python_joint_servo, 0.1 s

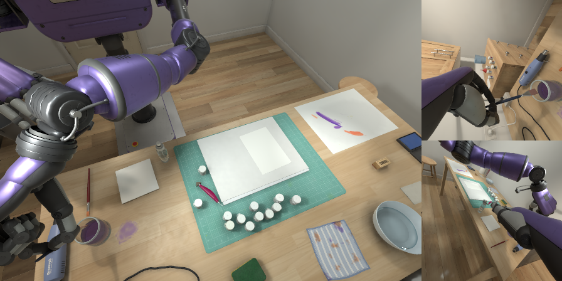R joints 98 70 -82 146 73 -60 43, 523 -235 958, 3 10 -99, 78 62 8, 54, tips 97 182 130, 48 255 166, 8 269 179, -31 254 171, -69 210 155. L joints 84 -2 -60 60 54 -53 -43, 1030 -185 1003, 66 -1 -75, -8 99 -8, 0, tips 29 -69 196, 32 -93 198, 12 -79 110, -18 -75 98, -39 -73 89. Torso joints 353. Camera 1176 149 1507, -50 19 -84, 35 93 1
right.servo_j([1.704, 1.229, -1.427, 2.541, 1.276, -1.054, 0.759])
right.gripper.move(0.054)
right.move_thumb(0.097, 0.182, 0.130)
right.move_index(0.048, 0.255, 0.166)
right.move_middle(0.008, 0.269, 0.179)
right.move_ring(-0.031, 0.254, 0.171)
right.move_little(-0.069, 0.210, 0.155)
left.servo_j([1.467, -0.031, -1.041, 1.050, 0.949, -0.920, -0.749])
left.gripper.move(0.000)
left.move_thumb(0.029, -0.069, 0.196)
left.move_index(0.032, -0.093, 0.198)
left.move_middle(0.012, -0.079, 0.110)
left.move_ring(-0.018, -0.075, 0.098)
left.move_little(-0.039, -0.073, 0.089)
torso.move(0.353)

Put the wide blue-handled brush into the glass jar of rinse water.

right.servo_j([1.701, 1.232, -1.427, 2.541, 1.276, -1.048, 0.757])
right.move_index(0.047, 0.255, 0.166)
right.move_middle(0.008, 0.268, 0.179)
right.move_little(-0.070, 0.215, 0.149)
left.servo_j([1.473, -0.018, -1.076, 1.049, 0.998, -0.856, -0.776])
left.move_thumb(0.030, -0.073, 0.194)
left.move_index(0.032, -0.089, 0.196)
left.move_little(-0.037, -0.072, 0.089)
